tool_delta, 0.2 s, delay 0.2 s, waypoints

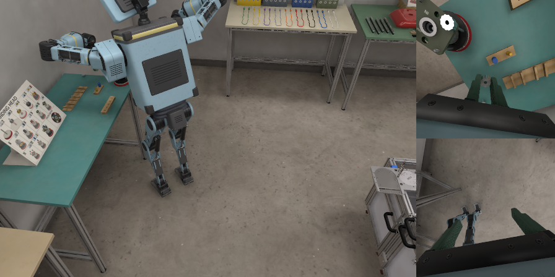R -230 1115 2123, -1 100 -1, 84 1 55, 110. L -771 1151 1885, -1 100 0, -71 0 -71, 21. Base. Camera 2107, -1 70 72, 100 2 0

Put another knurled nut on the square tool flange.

R500499500499501500500 L514460486500500482479 B500500500
